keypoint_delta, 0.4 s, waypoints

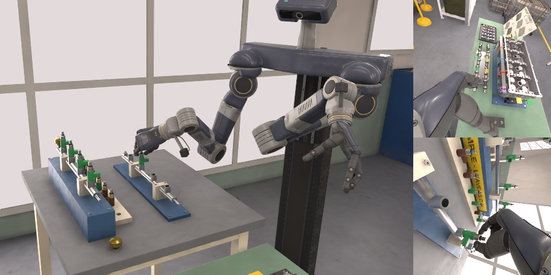R -213 522 1411, -33 67 67, -88 3 -47, 7, tips 17 32 125, 17 64 126, 6 45 63, -10 43 56, -22 42 51. L 311 374 933, -64 68 -36, -72 -36 59, 96, tips 15 12 123, 21 -106 124, 4 -106 125, -13 -107 122, -28 -104 102. Base. Camera 647, 1 31 95, 100 -4 0

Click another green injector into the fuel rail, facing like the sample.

R464463520507514492477514468t499486500i499512500m500499508r500497506l500498504 L499500500 B500500500
